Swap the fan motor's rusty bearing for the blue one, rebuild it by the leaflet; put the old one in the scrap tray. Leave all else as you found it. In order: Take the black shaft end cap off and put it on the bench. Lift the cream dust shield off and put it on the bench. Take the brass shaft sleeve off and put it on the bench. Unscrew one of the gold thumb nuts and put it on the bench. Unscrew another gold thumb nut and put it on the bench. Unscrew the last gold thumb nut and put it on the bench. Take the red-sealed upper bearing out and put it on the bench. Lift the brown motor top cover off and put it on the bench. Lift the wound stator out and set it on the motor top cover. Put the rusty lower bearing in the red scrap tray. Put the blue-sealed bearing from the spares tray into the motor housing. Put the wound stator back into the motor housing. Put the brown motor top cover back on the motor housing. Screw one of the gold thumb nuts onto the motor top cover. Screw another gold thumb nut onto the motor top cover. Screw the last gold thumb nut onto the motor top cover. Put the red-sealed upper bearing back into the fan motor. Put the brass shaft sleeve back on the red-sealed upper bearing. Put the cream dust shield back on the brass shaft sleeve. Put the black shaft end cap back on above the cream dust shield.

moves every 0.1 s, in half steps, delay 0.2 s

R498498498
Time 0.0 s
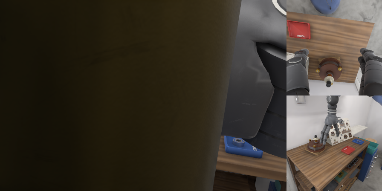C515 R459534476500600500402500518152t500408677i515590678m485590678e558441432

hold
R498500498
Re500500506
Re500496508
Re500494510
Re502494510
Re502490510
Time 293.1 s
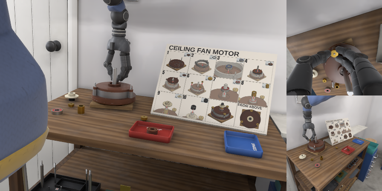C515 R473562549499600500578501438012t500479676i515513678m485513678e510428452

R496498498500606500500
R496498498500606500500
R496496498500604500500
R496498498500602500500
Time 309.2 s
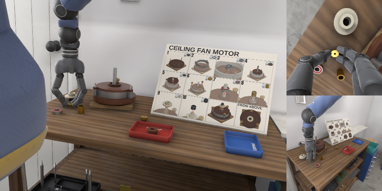C515 R432582507500600499591500541014t500480677i515516679m485517679e500426454

Rt500511496
hold
R499490498500498500500e512508500
R499472498500496500500e527512498
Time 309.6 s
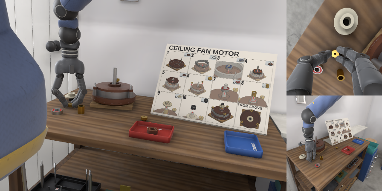C515 R432582507500600499591500541011t500482676i515516677m485515678e500426455

R501446502502494499500e528496493
R504424502502492499500e516464484
R512412504500490500500
R524410509499490498500
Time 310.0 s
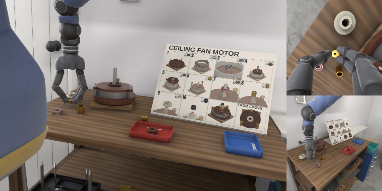C515 R432577507500600500590500544011t500482676i515516677m485516678e504426453

R535420516499492498500
R542438519498492501500
R552458525498490501500
R562472530499490498500
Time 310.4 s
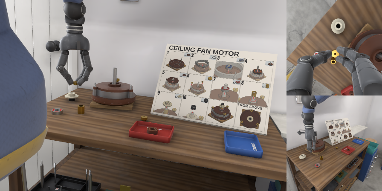C515 R437558510500600500587499550011t500482676i515516677m485516678e508413447

R560486527499490498500
R545504520500492500500
R525514511502494499500
R508516502501496497500
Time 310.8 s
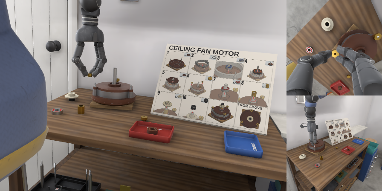C515 R452552516500600499582501557011t500482676i515516677m485516678e515410443

R500510500
hold
hold
hold
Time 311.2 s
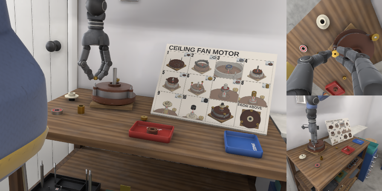C515 R454555517500600499581500559011t500482676i515516677m485516678e515411444

hold
hold
R496498498500498500500
hold
hold
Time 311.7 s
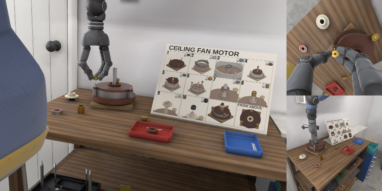C515 R454556517501600500580500560011t500482676i515516677m485516678e515411444

hold
R499500498500498500500
R499504498500494500500
R498506497500492500500
R496506498500494500500
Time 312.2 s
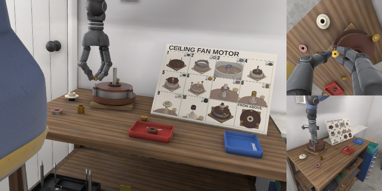C515 R454556517500600500579500561011t500482676i515516677m485516678e515411444

R496508498500496500500
R496508498
R499508498
R499508498
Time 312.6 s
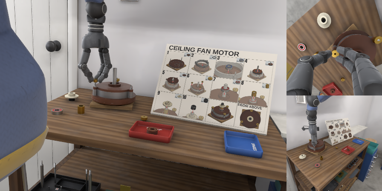C515 R454558517500600499577500564011t500482676i515516677m485516678e514412445

R497508499
R497508499
R499508498
R499506498
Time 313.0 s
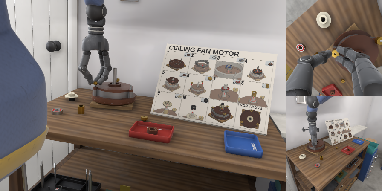C515 R454561517500600499577500564011t500482676i515516677m485516678e514414445

R499504498
hold
hold
R497498499
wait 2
R499498498
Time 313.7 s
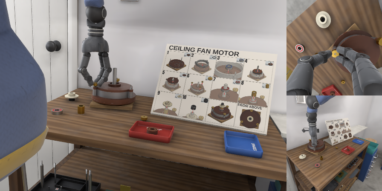C515 R454562517500600499577500564011t500482676i515516677m485515677e514415446

R497498499
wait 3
R498500497t500508498i500495499m500494498
R498502497t500502499i500499499m500498499
Rt500499500i500501500m500501500
Rt500497500i500502500m500502500
R500500500500496500500t500497500i500503500m500503500
R503498501500490500500t500501500i500500501m500499500
Rt500506498i500496499m500496499
Rt500511497i500493498m500493498
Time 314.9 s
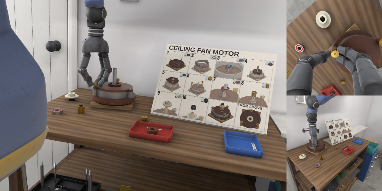C515 R454562517500600499575500566017t500479676i515519677m485518678e514414446

Rt500512495i500492497m500492497
Rt500513495i500492497
hold
Rm500494498
hold
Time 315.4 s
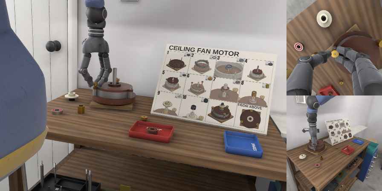C515 R454562517500600499574500567012t500481676i515516677m485514677e514414446

hold
R500496500500544500500
R498496501500588500500
R500496500500602500500
R500496500502604499500
R500496500502604499500
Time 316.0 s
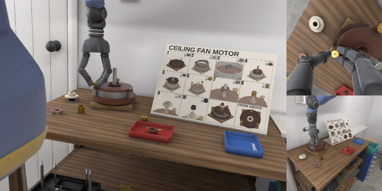C515 R454562517500600499595501531012t500481676i515516677m485514677e518418446

R502494499500602500500e522540506
R501496497499600498500
R501496497499598498500
R501496497500600500500
